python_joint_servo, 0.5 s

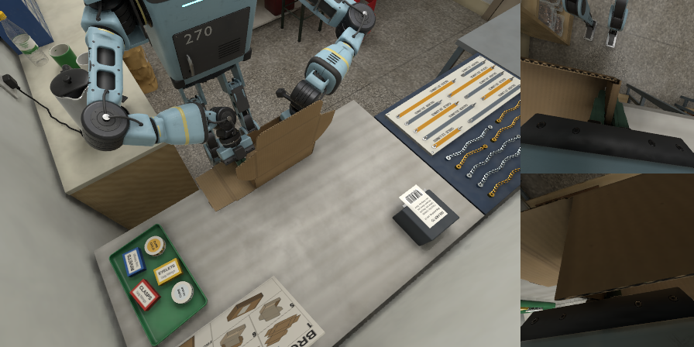R joints 95 30 -115 114 26 -72 105, 470 -109 24, 59 3 -81, -4 100 1, 2. L joints 83 32 -88 102 79 -87 72, 390 126 27, -22 -1 -98, -5 100 0, 10. Torso joints 467. Base. Camera 863 -266 816, -41 22 -88, 51 86 -3
right.servo_j([1.665, 0.517, -2.014, 1.994, 0.460, -1.249, 1.826])
right.gripper.move(0.002)
left.servo_j([1.454, 0.564, -1.542, 1.778, 1.375, -1.516, 1.262])
left.gripper.move(0.010)
torso.move(0.467)
base.move(0.000, 0.000, 0.000)

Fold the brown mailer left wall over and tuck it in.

right.servo_j([1.653, 0.514, -2.024, 1.989, 0.418, -1.261, 1.846])
right.gripper.move(0.000)
left.servo_j([1.445, 0.492, -1.540, 1.560, 1.589, -1.593, 1.108])
left.gripper.move(0.000)
torso.move(0.466)
